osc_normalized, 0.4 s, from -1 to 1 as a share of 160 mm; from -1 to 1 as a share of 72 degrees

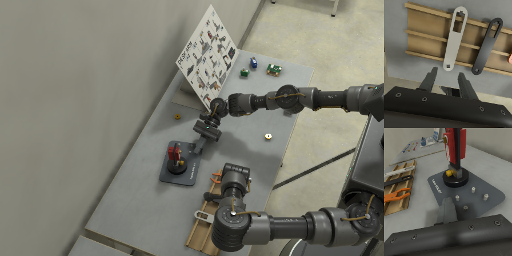R 719 -9 24, 11 89 -45, 99 -10 4, 0. L 455 249 78, 1 1 -100, 5 -100 0, 50. Base. Camera 176 1032 1657, 30 -55 -78, -90 -43 -3

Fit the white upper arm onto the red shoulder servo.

[0.021, 0.017, -0.065, -0.024, 0.009, -0.002, 0.99, 0.021, 0.005, -0.006, 0.000, 0.000, 0.000, 0.09, 0.000, 0.000, 0.000]
